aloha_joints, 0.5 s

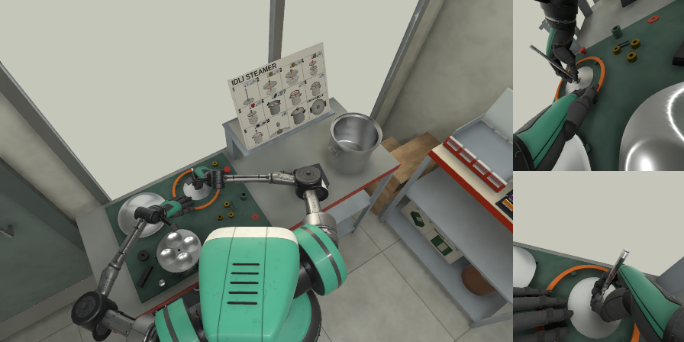R joints 80 35 -86 92 41 -55 89, 620 -50 37, 9 36 -93, 98 -21 2, 9, tips 16 38 123, 23 58 124, 7 65 124, -10 42 56, -22 42 51. L joints 75 44 -80 95 80 -54 -13, 526 84 10, -4 7 -100, -49 87 8, 28, tips 56 -104 74, 27 -141 100, 4 -153 102, -17 -145 98, -40 -121 88. Torso joints 231. Base. Camera -116 91 1252, 46 -28 -84, -52 -86 0
[1.315, 0.762, -1.388, 1.654, 1.402, -0.944, -0.222, 0.29, 0.056, -0.104, 0.074, 0.027, -0.141, 0.100, 0.004, -0.153, 0.102, -0.017, -0.145, 0.098, -0.040, -0.121, 0.088, 1.403, 0.619, -1.503, 1.600, 0.715, -0.964, 1.546, 0.09, 0.016, 0.038, 0.123, 0.023, 0.058, 0.124, 0.007, 0.065, 0.124, -0.010, 0.042, 0.056, -0.022, 0.042, 0.051, 0.231, 0.000, 0.000, 0.000]

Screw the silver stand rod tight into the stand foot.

[1.322, 1.060, -1.294, 1.928, 1.489, -0.979, -0.117, 0.29, 0.056, -0.104, 0.074, 0.027, -0.143, 0.097, 0.004, -0.153, 0.103, -0.018, -0.144, 0.098, -0.040, -0.123, 0.085, 1.443, 0.728, -1.454, 1.724, 0.777, -1.042, 1.524, 0.31, 0.015, 0.027, 0.124, 0.023, 0.069, 0.125, 0.006, 0.072, 0.125, -0.009, 0.040, 0.061, -0.021, 0.039, 0.056, 0.231, 0.000, 0.000, 0.000]
